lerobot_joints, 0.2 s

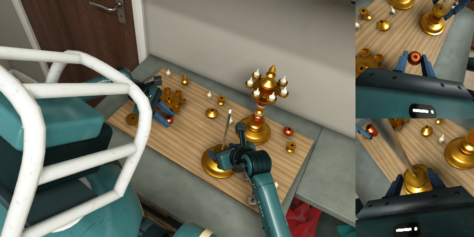R joints 30 38 -38 111 -122 63 -11, 488 -93 86, 40 58 -71, 82 -57 0, 64. L joints 42 43 -46 99 -95 63 -40, 498 114 95, 19 -68 -71, -96 -26 0, 34. Torso joints 413. Base. Camera -52 -268 927, 53 33 -78, 53 -85 0
{"right_j1.pos": 29.8, "right_j2.pos": 37.8, "right_j3.pos": -38.4, "right_j4.pos": 110.8, "right_j5.pos": -122.3, "right_j6.pos": 63.1, "right_j7.pos": -10.9, "right_grip.pos": 58, "left_j1.pos": 41.9, "left_j2.pos": 43.3, "left_j3.pos": -46.5, "left_j4.pos": 98.5, "left_j5.pos": -94.8, "left_j6.pos": 63.3, "left_j7.pos": -39.8, "left_grip.pos": 31, "t1.pos": 413.3, "forward.pos": 0.0, "left.pos": 0.0, "turn_left.pos": 0.0}

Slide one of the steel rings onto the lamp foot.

{"right_j1.pos": 29.5, "right_j2.pos": 38.9, "right_j3.pos": -37.8, "right_j4.pos": 111.7, "right_j5.pos": -121.6, "right_j6.pos": 63.3, "right_j7.pos": -10.8, "right_grip.pos": 58, "left_j1.pos": 46.9, "left_j2.pos": 40.9, "left_j3.pos": -47.0, "left_j4.pos": 101.9, "left_j5.pos": -96.2, "left_j6.pos": 66.7, "left_j7.pos": -31.5, "left_grip.pos": 20, "t1.pos": 413.3, "forward.pos": 0.0, "left.pos": 0.0, "turn_left.pos": 0.0}
